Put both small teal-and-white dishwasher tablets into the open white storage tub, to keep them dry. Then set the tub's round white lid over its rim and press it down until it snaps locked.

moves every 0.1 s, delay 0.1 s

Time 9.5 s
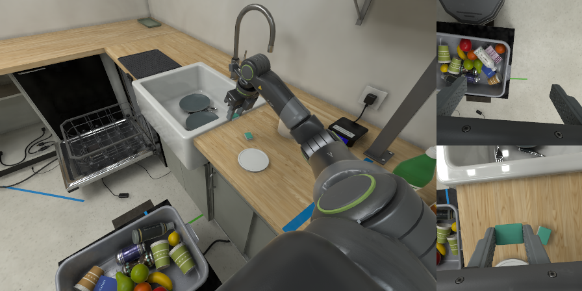C544 R519613406480595524583503556035e574591342 L398582231500600500420500440110e405482173

R551497512496511498500
R549497512497510498500
R547496511497510497500
R547496510496510497500
R548496510496511497500
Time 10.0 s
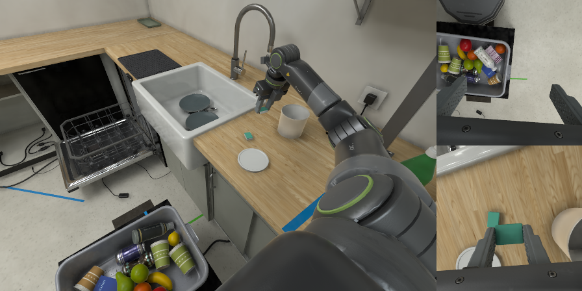C544 R546612414489597520592503538035e585581341 L398582231500600500420500440110e405482173

R549496510497511497500
R550494511497510497500
R544494510497509498500
R531496505498507498500
R518498501499504498500
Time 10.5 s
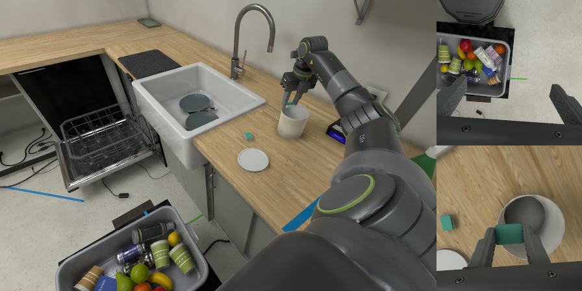C544 R572610420496599514598501520035e587573342 L398581231500600500420500440110e405482173

hold
hold
hold
R500499499
hold
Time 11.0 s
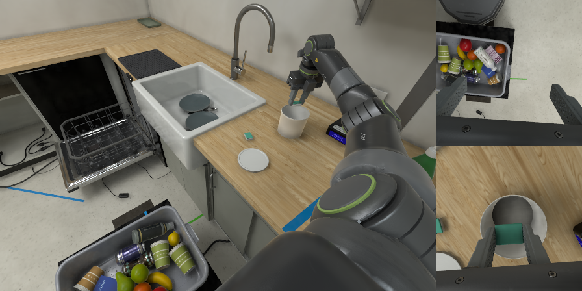C544 R575610420498599513598500518035e587573343 L398582231500600500420500440110e405482173

hold
R502511498
R504524498
R504533500
R502537501501501500500
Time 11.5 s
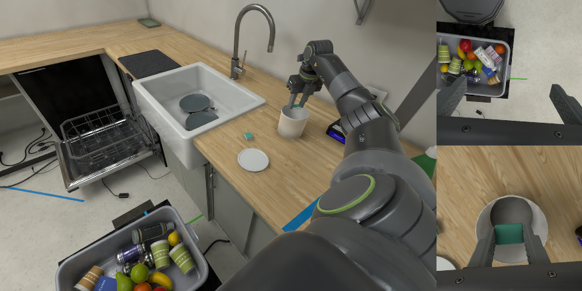C544 R576617421497599513598500518035e587577342 L398582231500600500420500440110e405482173

R500537501
R500533501
R499525501
R499518501
R499509500
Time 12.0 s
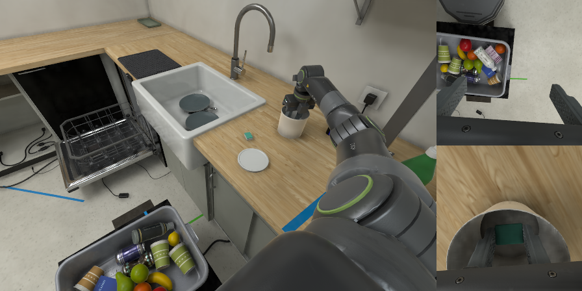C544 R576635422497599514599500517035e583584341 L398582231500600500420500440110e405482173

hold
hold
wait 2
R500498498500500500515
R500498498500500500513
hold
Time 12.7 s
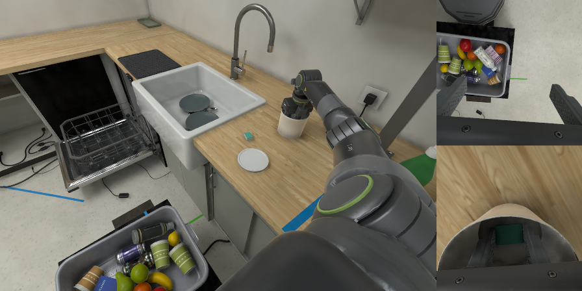C544 R576637422498599514599500517035e582584341 L398582231500600500420500440110e405482173

hold
hold
hold
hold
hold
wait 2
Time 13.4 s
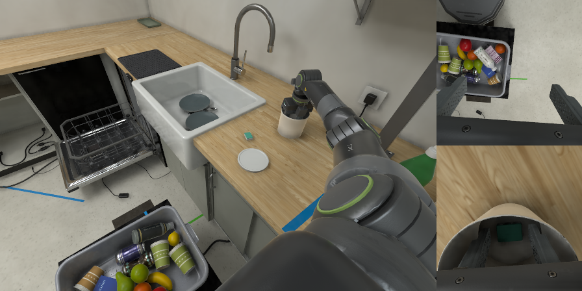C544 R576637422497599514599500517048e582584341 L398582231500600500420500440110e405482173

hold
R500488498
R500476497
R501464496
R501456495
R495454493501500500500
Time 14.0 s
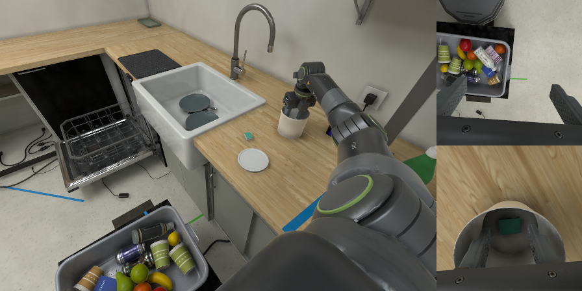C544 R576625422498599514599500517048e586578341 L398582231500600500420500440110e405482173

R488459490502499501500
R476476486505499501500
R463493483507499502500
R456505482508498502500
R455510484509498502500
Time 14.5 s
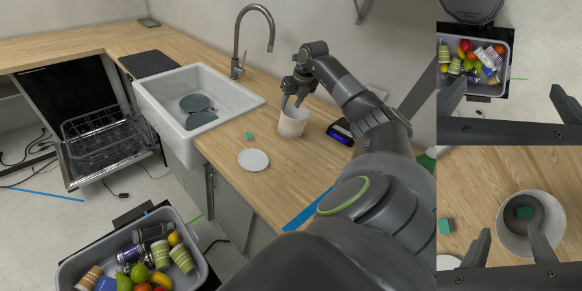C544 R564612416496597523598500519048e594577337 L398582231500600500420500440110e405482173

R455513484509498502500
R457515484508498503500
R458515484508498503500
R461513485508499502500
R470510487506499501500
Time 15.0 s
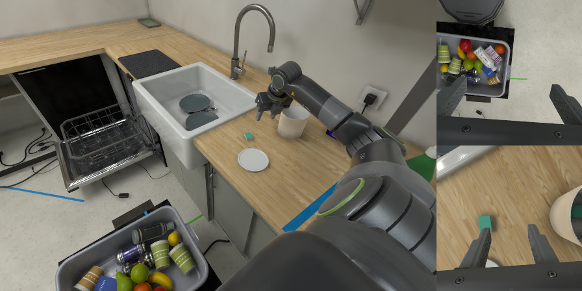C544 R540620407491592538598500522048e590591333 L398582231500600500420500440110e405482173

R480507490504499501500
R490503494
hold
hold
hold
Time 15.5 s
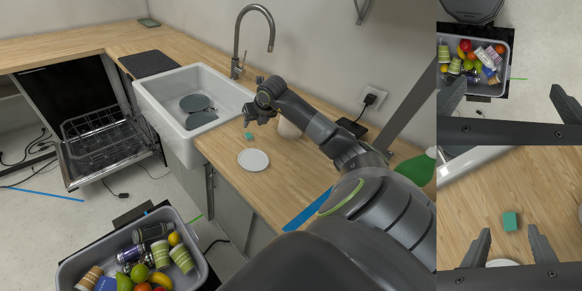C544 R532623404490590543597500523048e588596332 L398582231500600500420500440110e405482173

R500507500500500500503
R500516502500499500500
R500525505
R500529506500499500500
R500526505500499500495
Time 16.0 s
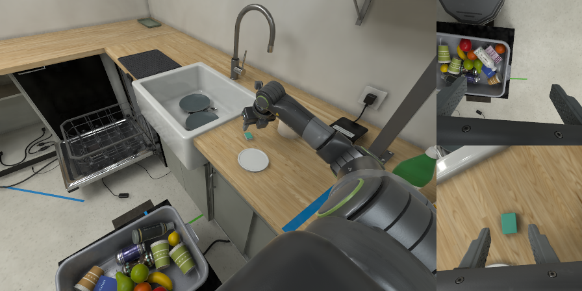C544 R532631406490590542597500524051e584602330 L398582231500600500420500440110e405482173

R501520505501499500500
R501516503
R500512501500500500505
R500506500
hold
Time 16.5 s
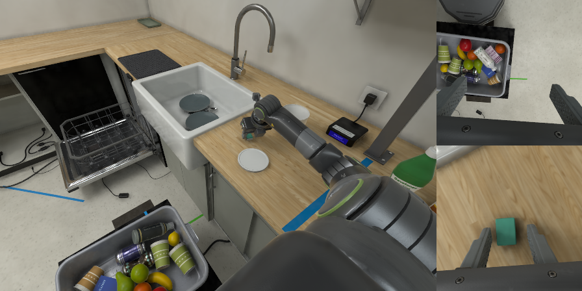C544 R532642409489590542597500525046e582606328 L398582231500600500420500440110e405482173

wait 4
R500499499500500500460
R500499499500500500460
R500499499501500500460
hold
R500499498500500500461
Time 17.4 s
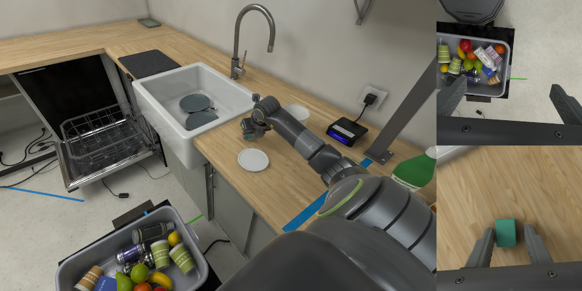C544 R532642409489590543597500525026e582606328 L398582231500600500420500440110e405482173

hold
R500499499
hold
R500493499
R500482498499500500500
R502469499498501500500
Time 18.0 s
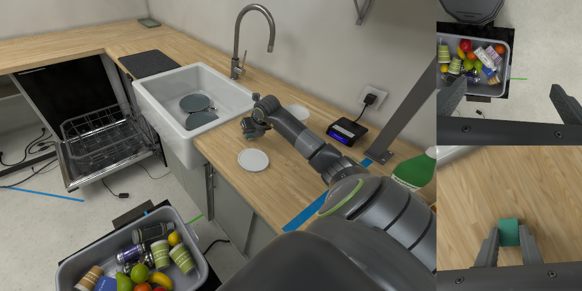C544 R532639408489590542597500525025e582604329 L398582231500600500420500440110e405482173

R506457501497501499500
R512452502496501499500
R519453504495501499500
R528460506493502499500
R538469508492502498500
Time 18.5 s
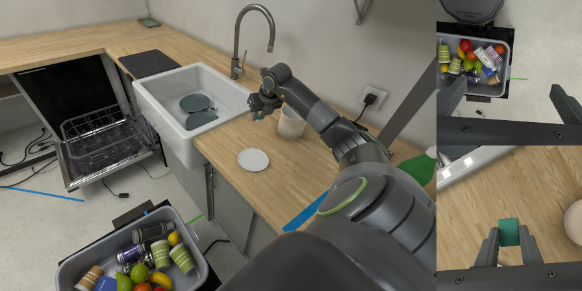C544 R541615411492594534597501522025e588587337 L398582231500600500420500440110e405482173

R544481510492502498500
R546491510492502498500
R547498510492502498500
R548500511493502498500
R543500510494502498500
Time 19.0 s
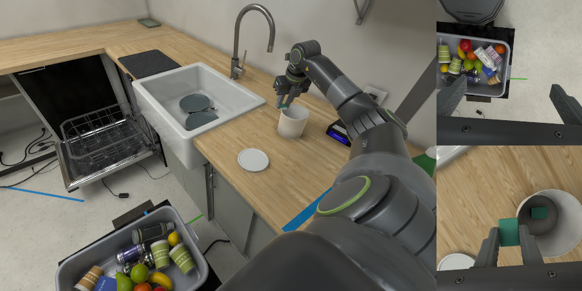C544 R566611418495598519598501519025e591575340 L398582231500600500420500440110e405482173

R532499508495502498500
R519498505497501498500
hold
hold
R500499498
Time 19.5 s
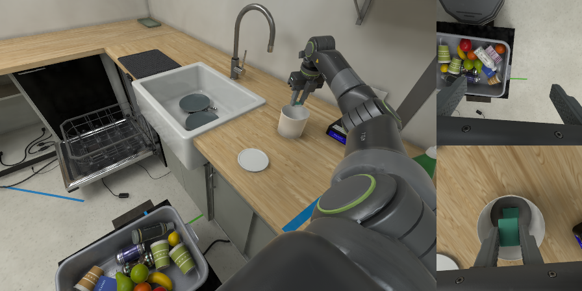C544 R576611420498599513599500517025e588573342 L398582231500600500420500440110e405482173

hold
R500505498
R500516499
R500526501
R500532503
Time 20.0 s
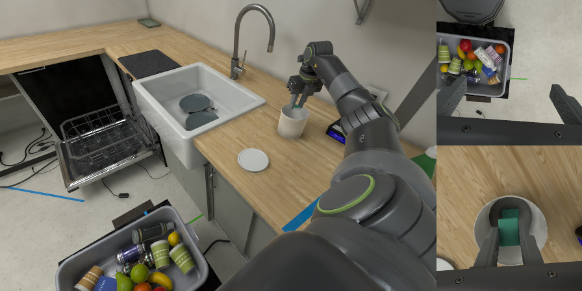C544 R576618421498599513598500517025e587576342 L398582231500600500420500440110e405482173

R499533503
R499531501
R500526500
R501520500
R500512499
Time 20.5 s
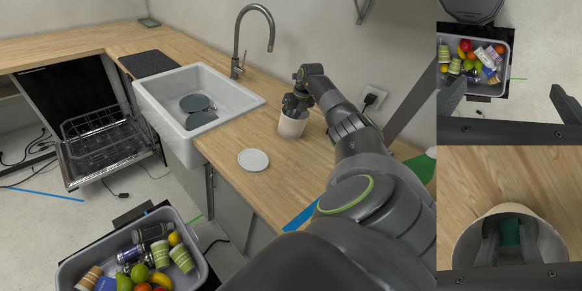C544 R576634423498599513599500517025e582583342 L398582231500600500420500440110e405482173

hold
R500500499
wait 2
R500498498500500500514
R500498498500500500513
hold
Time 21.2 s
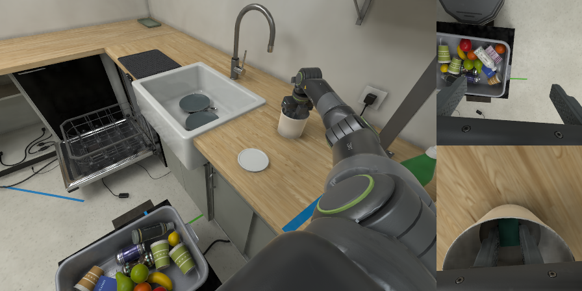C544 R576636423498599513598500517025e582584342 L398582231500600500420500440110e405482173

hold
hold
hold
R499493498
R499484496
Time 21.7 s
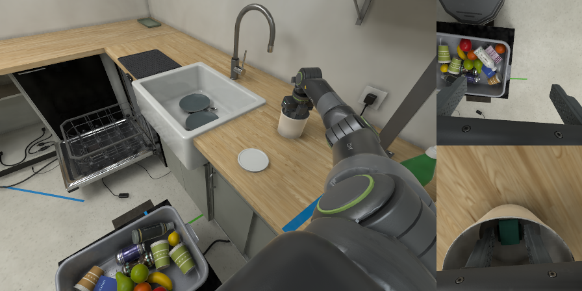C544 R576635423498599513599500517038e582583342 L398582231500600500420500440110e405482173

R500475495
R501469494
R500465493
R497465493
R495469493
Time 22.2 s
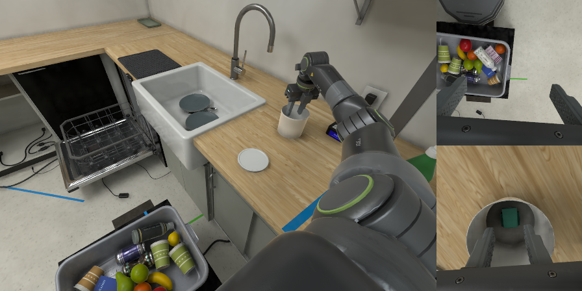C544 R575618421498599514599500517038e587577341 L398582231500600500420500440110e405482173

R494475492
R496484493
R498493495
hold
hold
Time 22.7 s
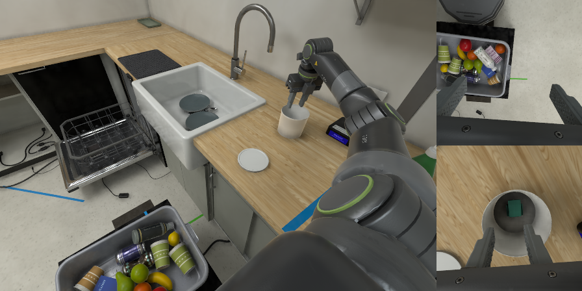C544 R574611418498599513599500517038e589574341 L398582231500600500420500440110e405482173

R494498491501501500540
R487498482502502500540
R482499473503502500540
R477501466504503501540
R473503463504504501540
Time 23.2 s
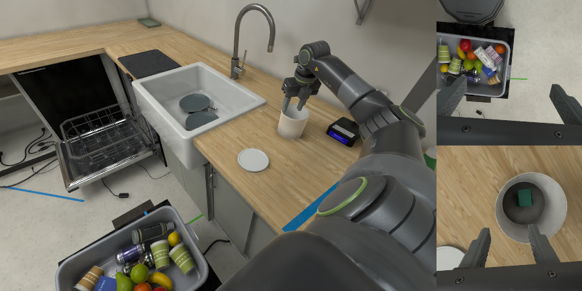C544 R566612408498598518599499514064e599572334 L398582231500600500420500440110e405482173

R471506461504504501540
R472509462504503501532
R473512464503503501500
R472515465503504501500
R471518465504504501500
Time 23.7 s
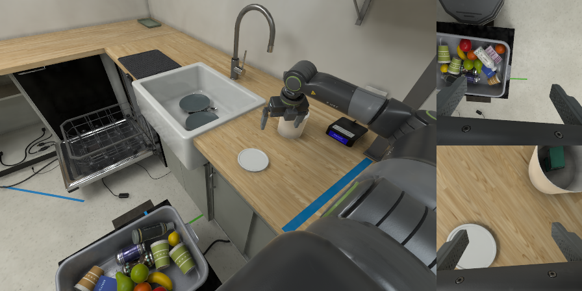C544 R551618389499597526600499506110e606572327 L398582231500600500420500440110e405482174

R472518464504503501500
R474516464503503501500
R475515465503503500500
R476515467503503500500
R481512474503503500500
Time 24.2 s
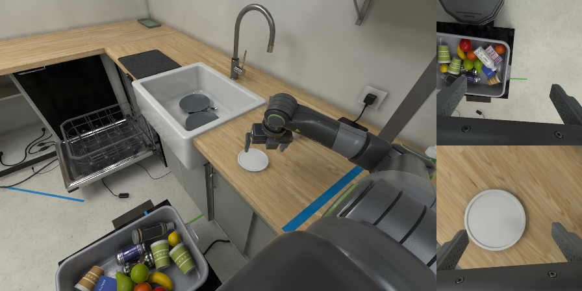C544 R536627370500595532600500500110e600595322 L398582231500600500420500440110e405482174

R488508482502502500500
R495503490
R499500496
hold
hold
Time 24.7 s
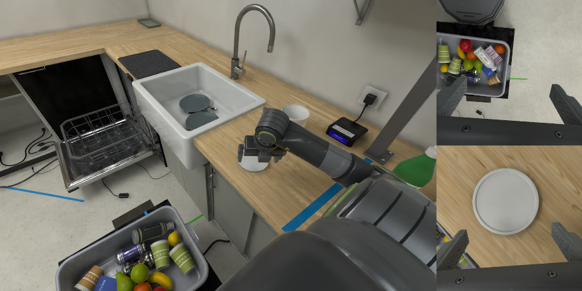C544 R533630365501594534600500498110e595603319 L398582231500600500420500440110e405482174

hold
hold
R499509497497500500500
R498520495494500500500
R498526495493500501500
R498527496493500501500
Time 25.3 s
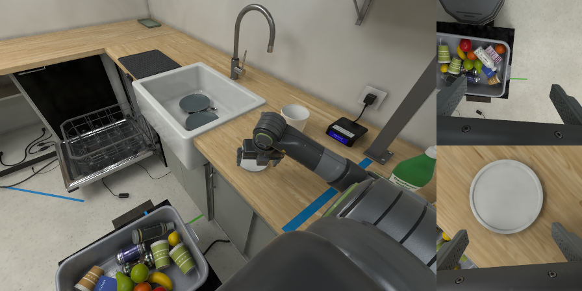C544 R532637364500596527600500498110e593609316 L398582231500600500420500440110e405482174

R499518504495500500500
R501507512
R501502513
R500500510
R500499508
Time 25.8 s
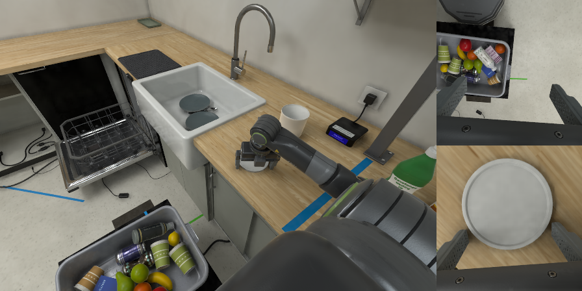C544 R532643369500597522600500498110e589611317 L398582231500600500420500440110e405482174

R500499506
hold
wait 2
R500499500500500500497
hold
R500499501
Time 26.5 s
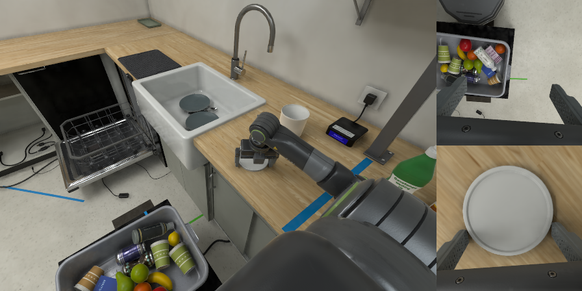C544 R532643371500597522600500498110e588611318 L398582231500600500420500440110e405482174

R501499501500500500496
R501499501500500500509
R500499500
hold
R500499500500500500497
